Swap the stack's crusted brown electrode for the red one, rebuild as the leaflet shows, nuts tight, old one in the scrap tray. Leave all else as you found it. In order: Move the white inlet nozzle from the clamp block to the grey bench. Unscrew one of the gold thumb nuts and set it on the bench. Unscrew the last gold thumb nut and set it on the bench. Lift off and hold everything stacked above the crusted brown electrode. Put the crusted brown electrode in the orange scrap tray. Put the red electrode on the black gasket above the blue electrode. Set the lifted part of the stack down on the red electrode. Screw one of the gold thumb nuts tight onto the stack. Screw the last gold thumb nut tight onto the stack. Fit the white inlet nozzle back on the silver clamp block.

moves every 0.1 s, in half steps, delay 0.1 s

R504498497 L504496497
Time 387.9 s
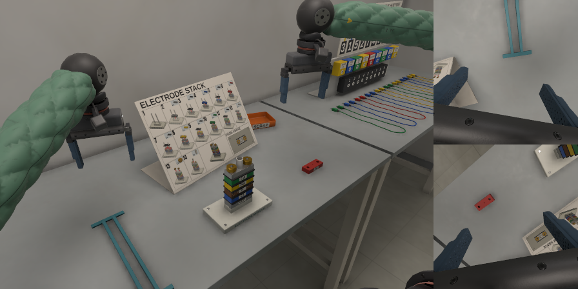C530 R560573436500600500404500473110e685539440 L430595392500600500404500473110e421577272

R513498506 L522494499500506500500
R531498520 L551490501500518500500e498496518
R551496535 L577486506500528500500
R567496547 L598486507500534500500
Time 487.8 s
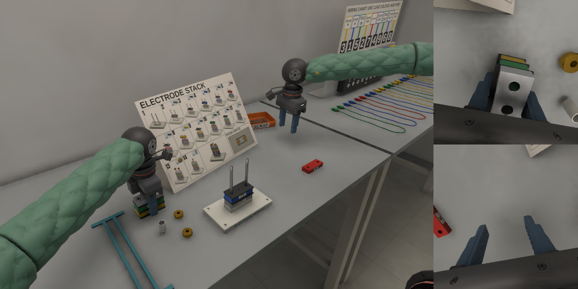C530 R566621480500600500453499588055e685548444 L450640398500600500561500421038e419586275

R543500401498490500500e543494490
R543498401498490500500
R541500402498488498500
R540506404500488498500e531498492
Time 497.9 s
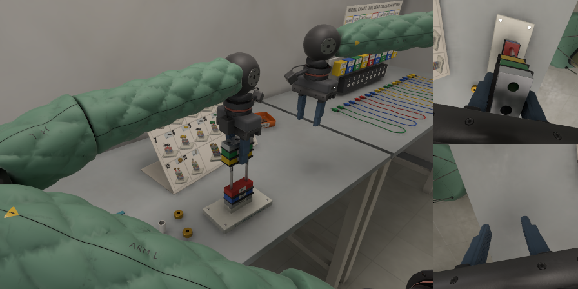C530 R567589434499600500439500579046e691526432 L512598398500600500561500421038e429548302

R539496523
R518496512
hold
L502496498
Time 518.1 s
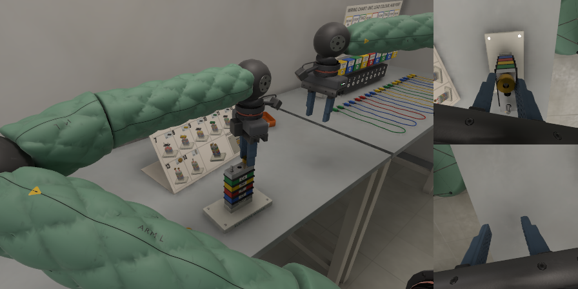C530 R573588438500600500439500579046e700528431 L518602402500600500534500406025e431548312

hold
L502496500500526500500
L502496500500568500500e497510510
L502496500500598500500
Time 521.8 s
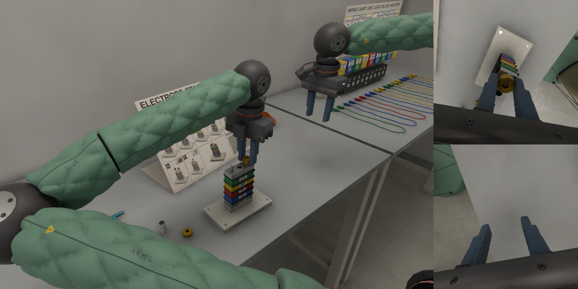C530 R573588438500600500439500579046e700528431 L518602402500600500577500436028e425575323

hold
L502498500500476500500e502494502
L504498499500432500500
L504496497500402502500e502488500
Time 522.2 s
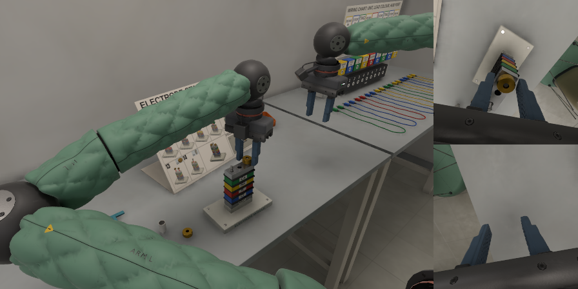C530 R573588438500600500439500579046e700528431 L518602402500600500586500448034e425574322

L504496497500392502500
L504496497500390500500e502486498
L502496500500392500500
L502496500500390500500e502486498
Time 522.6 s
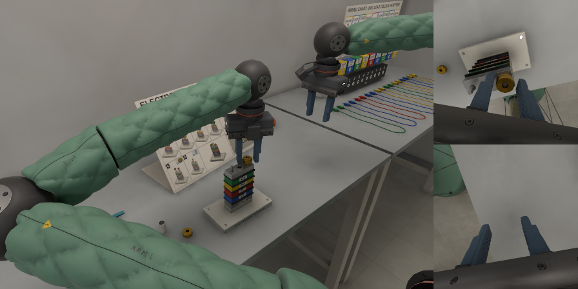C530 R573588438500600500439500579046e700528431 L518602402500600500593500536034e426570321

L502498498500392500500
L504496497500390502500
L504496497500392502500e504486501
L502496500500394500500
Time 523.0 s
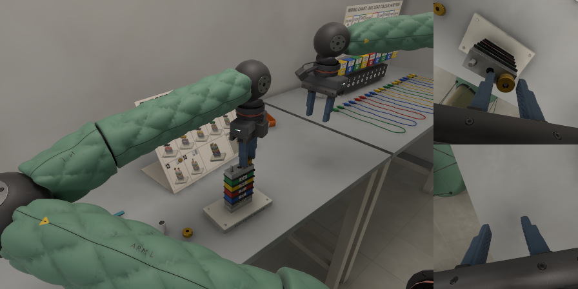C530 R573588438500600500439500579046e700528431 L518602402500600500547500588034e426568320

L502496498500390500500e504486497
L502498498500392500500
L504496499500390500500e504484499
L502498500500392500500
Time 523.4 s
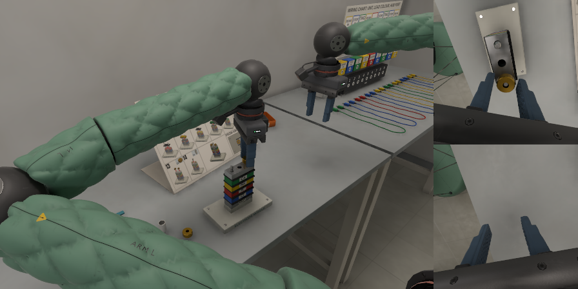C530 R573588438500600500439500579046e700528431 L518602402500600500467500594034e426564318

L502496498500392502500e504484499
L504498497500392500500
L504496499500392500500e504484499
L502496498500392500500
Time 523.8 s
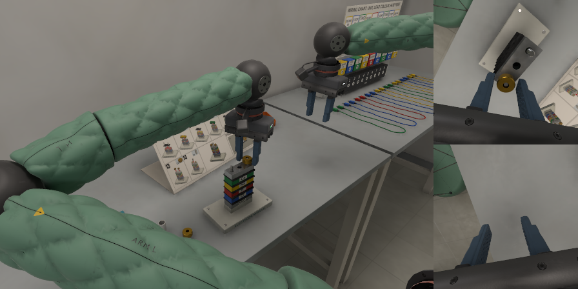C530 R573588438500600500439500579046e700528431 L518602402500600500409500541034e427561316

L502496498500390500500e506482499
L504496499500394500500
L504496499500392500500
L502498498500392500500e506484499
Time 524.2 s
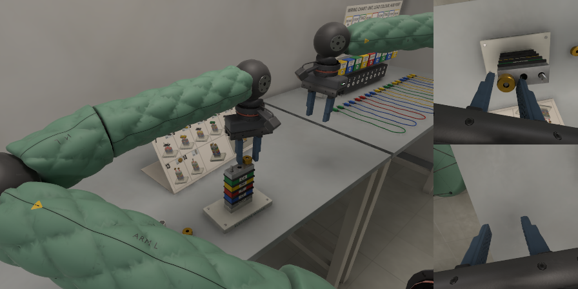C530 R573588438500600500439500579046e700528431 L518602402500600500408500460034e428556315

L502496498500392500500
L504496497500392500500e508480499
L502496500500392500500
L502496498500394502500
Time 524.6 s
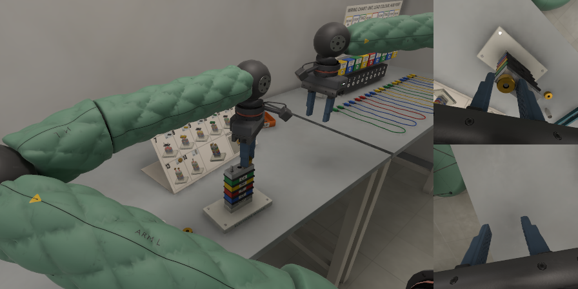C530 R573588438500600500439500579046e700528431 L518602402500600500466500406034e429552313

L502498498500390502500e508480501
L504498499500416500500
L504496499500460500500
hold
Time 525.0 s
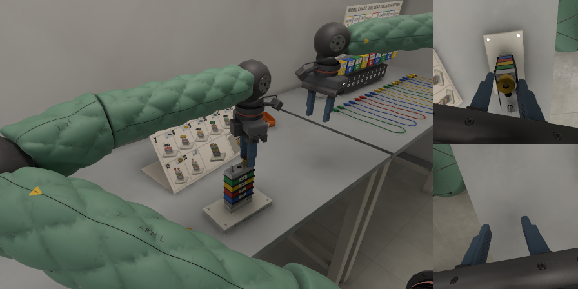C530 R573588438500600500439500579046e700528431 L518602402500600500533500406034e430548312

L502496498
L502496498502500500466
hold
hold
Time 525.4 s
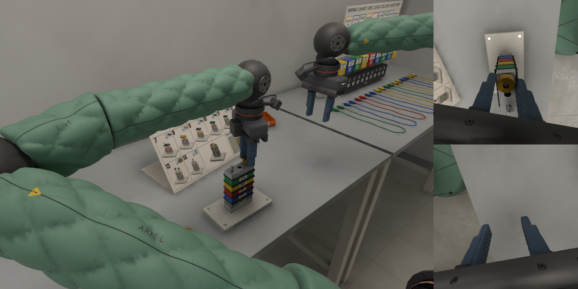C530 R573588438500600500439500579046e700528431 L518602402500600500535500406025e430548312

hold
L504498499500526500500
L504498499500570500500e498512514
L504498499500598500500
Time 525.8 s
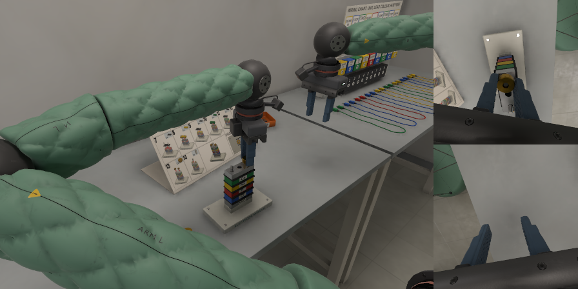C530 R573588438500600500439500579046e700528431 L518602402500600500520500402024e430549312

L502498500500606500500e494520513
L502498500500612500500
L502498500500610500500
L504498499500610500500e496520515
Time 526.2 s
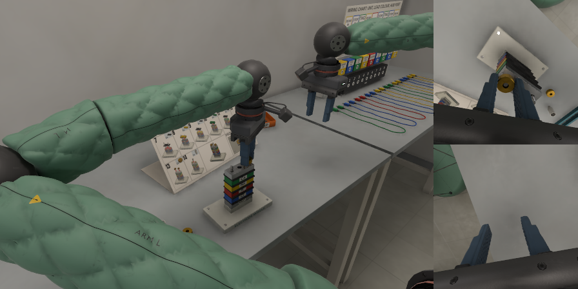C530 R573588438500600500439500579046e700528432 L518602402500600500444500417024e429553313

L504498499500610500500
L504498499500612500500
L504498499500608500500e496520515
L504498499500610500500
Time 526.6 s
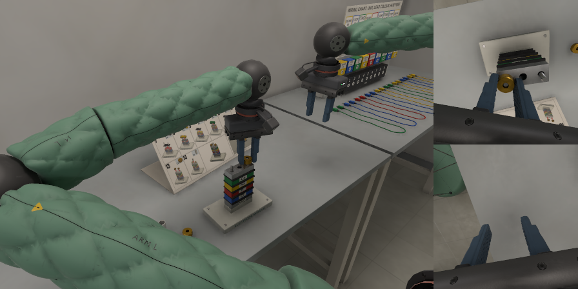C530 R573588438500600500439500579046e700528431 L518602402500600500401500484024e428557315

L504498499500612500500e498518514
L504498499500610500500
L504498499500610500500e498520514
L504498499500610500500
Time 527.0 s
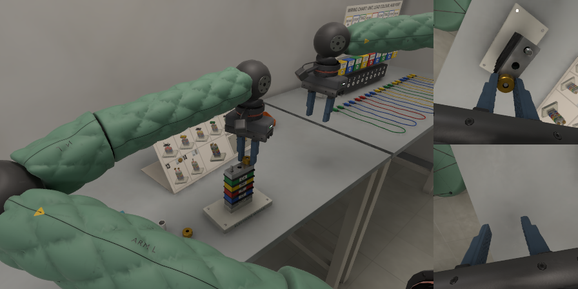C530 R573588438500600500439500579046e700528431 L518602402500600500421500562024e427561317

L504498499500610500500e498520514
L504498499500610500500
L504498499500610500500e497518510
L504498499500608500500
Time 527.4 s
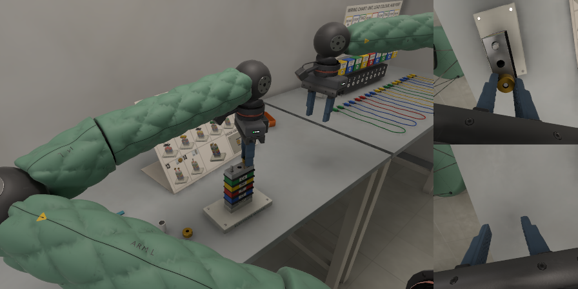C530 R573588438500600500439500579046e700528431 L518602402500600500502500600024e426565318

L504498499500610500500e498520512
L504498499500612500500
L504498499500608500500e498520512
L504498499500608500500
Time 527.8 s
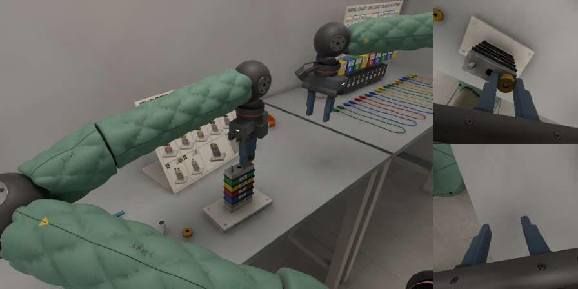C530 R573588438500600500439500579046e700528431 L518602402500600500567500574024e426568320

L504498499500610500500e500518512
L504498499500610500500
L504498499500608500500e500518512
L504498499500610500500
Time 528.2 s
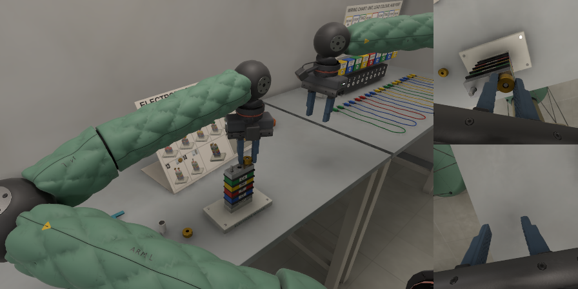C530 R573588438500600500439500579046e700528431 L518602402500600500600500491024e425572321

L504498499500610500500e499516510
L504498499500586500500
L504496499500540500500
hold
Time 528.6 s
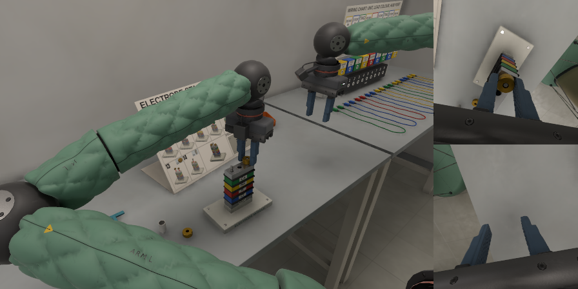C530 R573588438500600500439500579046e700528431 L518602402500600500579500438024e425574322

hold
L504496499500500500510
hold
hold
hold
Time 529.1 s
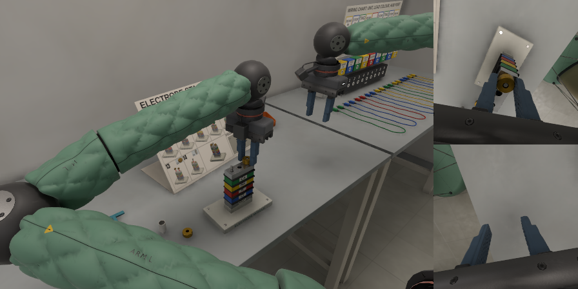C530 R573588438500600500439500579046e700528431 L518602402500600500577500437034e425574322

L502498498500492500500
L502498498500454500500
L502496498500414500500e502490500
L502496498500396500500
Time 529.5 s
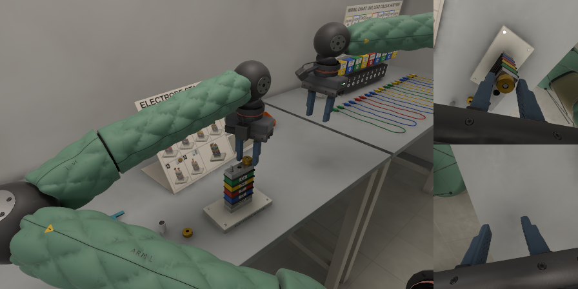C530 R573588438500600500439500579046e700528431 L518603402500600500590500457034e425574322

L504496497500392500500e502490500
L504498497500392500500
L502496500500390500500e504484499
L502498500500394500500
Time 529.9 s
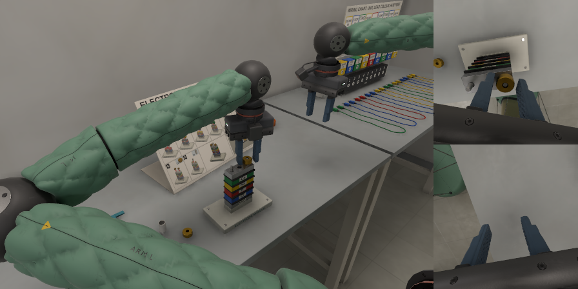C530 R573588438500600500439500579046e700528431 L518603402500600500589500546034e426570320

L504496497500394500500e504486499
L504498497500392500500
L502496498500392500500e504486499
L502496498500392500500
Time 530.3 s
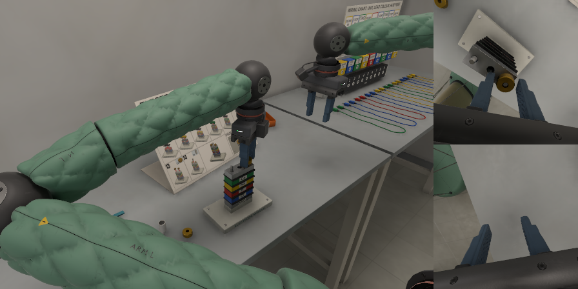C530 R573588438500600500439500579046e700528431 L518603402500600500537500593034e426567319

L502494500500392500500e504486501
L502498500500392500500
L502496498500394500500e506486501
L504498497500390500500
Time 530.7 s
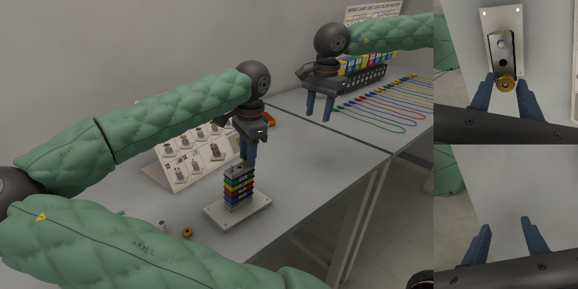C530 R573588438500600500439500579046e700528431 L518603402500600500448500585034e427563317

L504496499500394500500e504484501
L504496499500392500500
L502496498500392500500e506484499
L502498498500390500500
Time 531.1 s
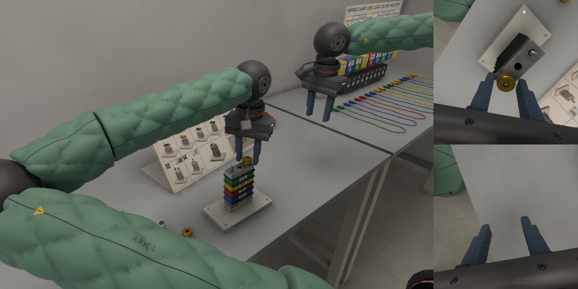C530 R573588438500600500439500579046e700528432 L518602402500600500405500531034e427560316

L502496498500390500500e506484501
L504496497500390500500
L504496499500390500500e506482501
L502498500500392500500
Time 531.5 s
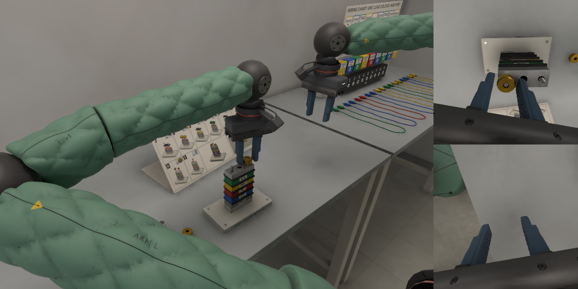C530 R573588438500600500439500579046e700528431 L518602402500600500413500452034e428556315

L502496498500390500500e506482499
L502496498500392500500
L504496497500394500500e506482499
L504498497500392500500
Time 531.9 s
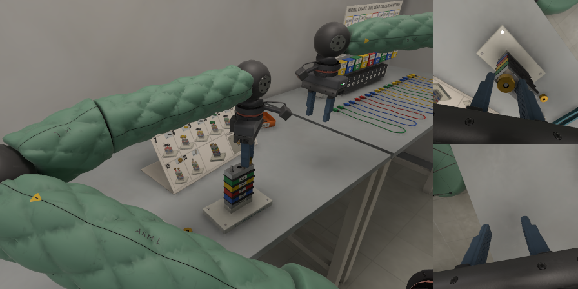C530 R573588438500600500439500579046e700528432 L518602402500600500475500403034e429552313

L502496500500398500500e508482499
L502496500502436502500
L504496497502478502500
hold
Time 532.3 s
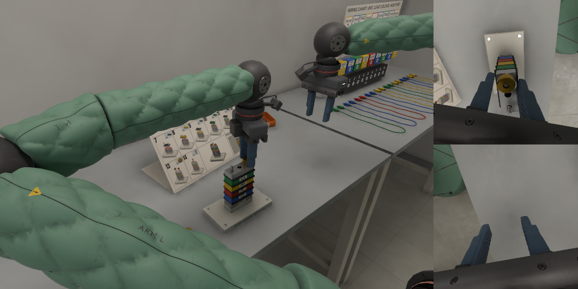C530 R573588438500600500439500579046e700528431 L518602402500600500534500406034e430548312

L502498500500502500466
hold
L502496498
L502496500500500500500
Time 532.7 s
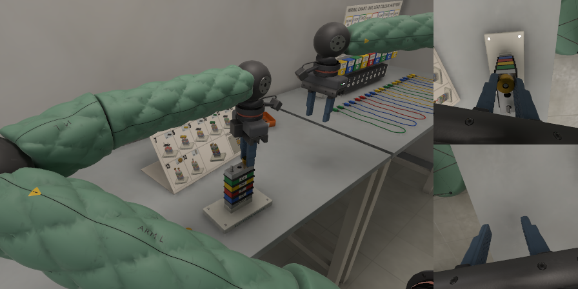C530 R573588438500600500439500579046e700528431 L518603402500600500534500406024e430548312

L502496500500508500500
L502496500500546500500
L502496500500586500500e496516515
L502496500500606500500
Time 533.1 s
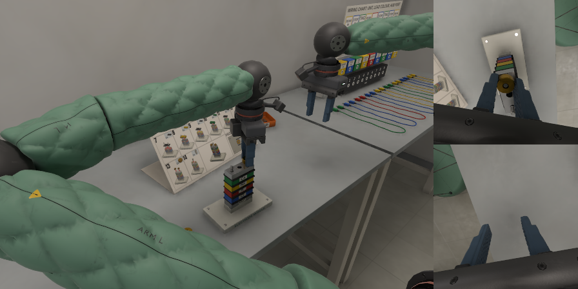C530 R573588438500600500439500579046e700528431 L518603402500600500512500401024e430550312

L502496500500610500500
L502496500500608500500e496520515
L502496500500610500500
L502496500500610500500e496520513
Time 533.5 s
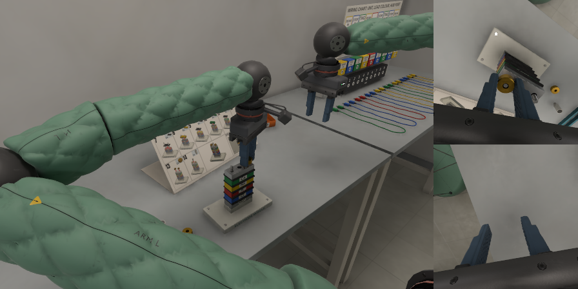C530 R573588438500600500439500579046e700528432 L518603402500600500436500424024e429554314

L502496500500608500500
L502496500500610500500e496520513
L502496500500610500500
L504496499500610500500e498520516
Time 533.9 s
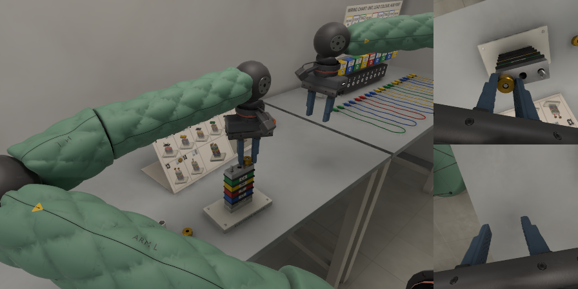C530 R573588438500600500439500579046e700528431 L518603402500600500400500505024e427559316

L504496499500610500500
L504496499500612500500e498518514
L504496499500610500500
L504496499500608500500e498518512
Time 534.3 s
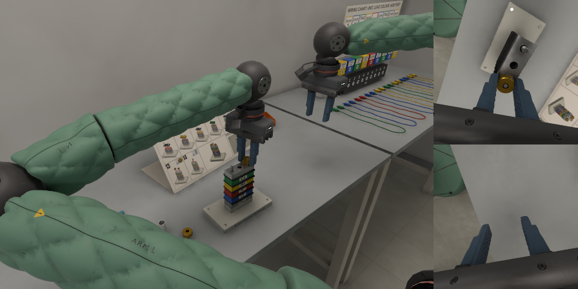C530 R573588438500600500439500579046e700528431 L518603402500600500436500577024e427562317

L504496499500608500500
L504496499500612500500e498518512
L504496499500610500500
L504496499500608500500e498520512
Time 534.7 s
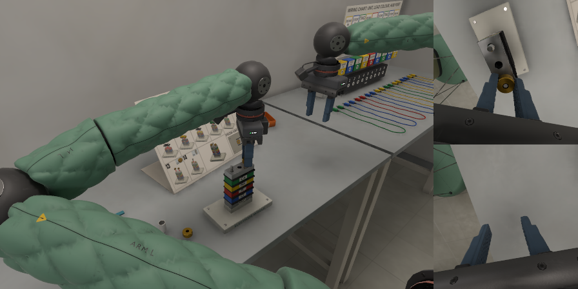C530 R573588438500600500439500579046e700528431 L518603402500600500502500600024e426565318

L504496499500608500500
L504496499500610500500e500518512
L504496499500610500500
L504496497500612500500e500518512
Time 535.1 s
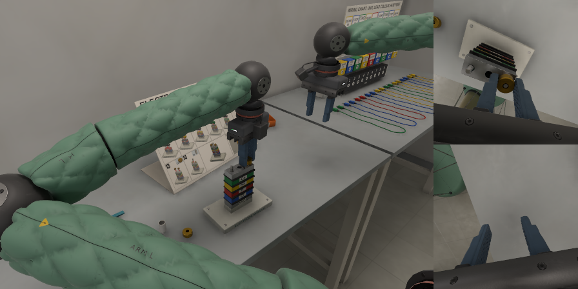C530 R573588438500600500439500579046e700528431 L518603402500600500575500566024e426568320

L504496497500608500500
L504496497500608500500e500518512
L504496497500610500500
L504496497500608500500e502516514
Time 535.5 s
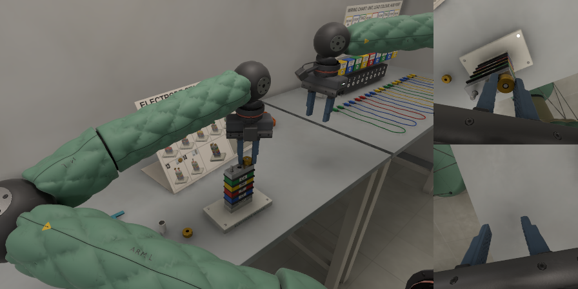C530 R573588438500600500439500579046e700528431 L518603402500600500599500490024e425572321

L504496497500598500500
L504496497500562500500
L502496498500522500500
hold
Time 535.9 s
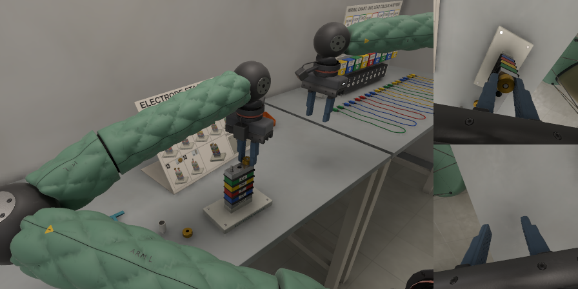C530 R573588438500600500439500579046e700528431 L518603402500600500578500437024e425575322

hold
L502496498500500500510
hold
hold
L504496499
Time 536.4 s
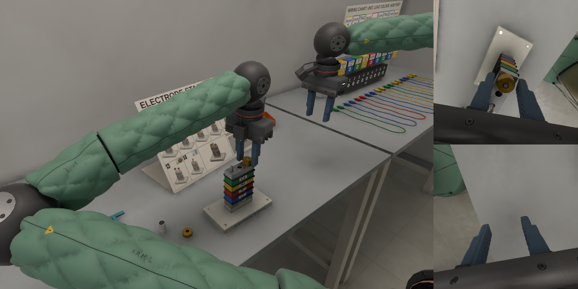C530 R573588438500600500439500579046e700528431 L518603402500600500577500437034e425575322

L504496499500492502500
L504498499500454502500e503492504
L502498498500414500500
L502496498500396500500e502488498
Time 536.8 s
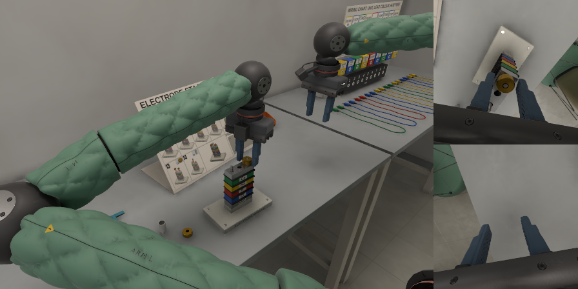C530 R573588438500600500439500579046e700528431 L518603402500600500586500449034e425574322

L502496498500392500500
L504496499500392500500e502488500
L504496499500392500500
L504496497500392500500e502486498
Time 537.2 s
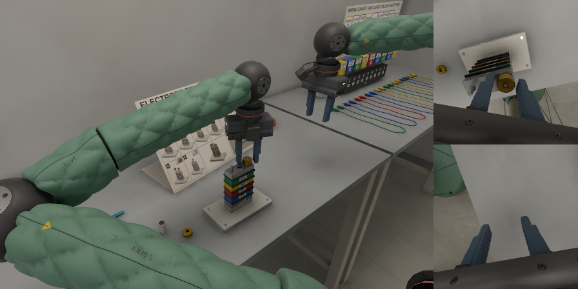C530 R573588438500600500439500579046e700528431 L518603402500600500593500536034e426570320

L502496498500392500500
L502496498500390500500
L502498500500392502500e504486501
L502498500500392502500
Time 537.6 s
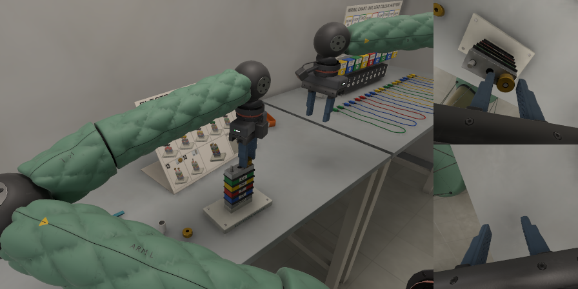C530 R573588438500600500439500579046e700528431 L518603402500600500547500588034e426568319

L504496497500392500500e504486499
L504496497500392500500
L502496498500392500500e504486499
L502498500500392500500
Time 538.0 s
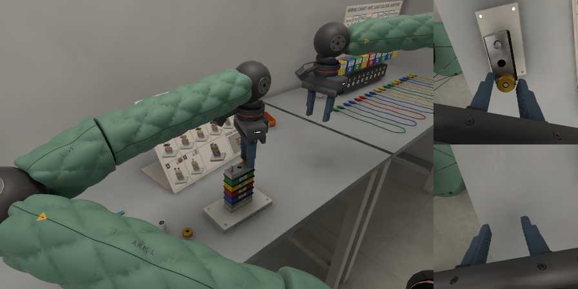C530 R573588438500600500439500579046e700528431 L518603402500600500467500595034e426564318

L502496500500390500500e504484499
L504496499500392500500
L504496497500390500500e504484497
L504498497500392500500
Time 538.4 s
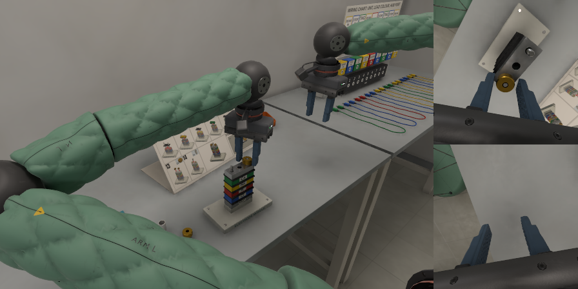C530 R573588438500600500439500579046e700528432 L518603402500600500408500540034e427560317

L502496498500392500500e506484499
L502496498500392500500
L504496497500392502500
L504498499500392500500e506482501
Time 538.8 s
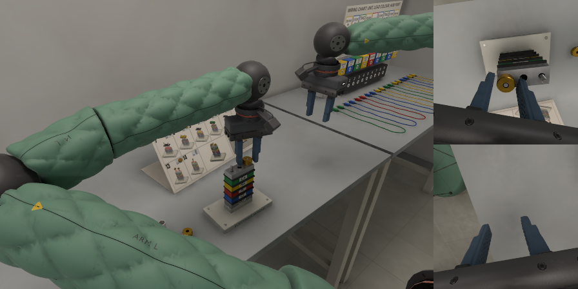C530 R573588438500600500439500579046e700528431 L518603402500600500408500460034e428557315

L502496500500390500500
L502496498500392500500e506482497
L502498498500394500500
L502496498500392502500e506482499
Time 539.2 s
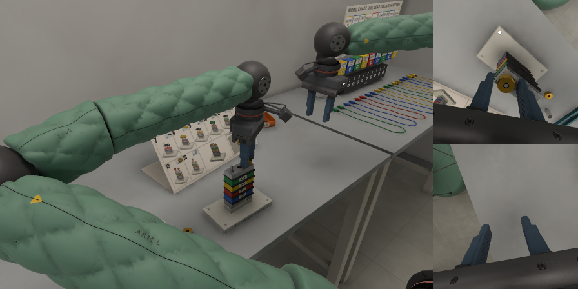C530 R573588438500600500439500579046e700528431 L518603402500600500476500403034e429552313

L504496499500400502500
L504496499502438500500
L504496499502476500500
L502498498500496500500
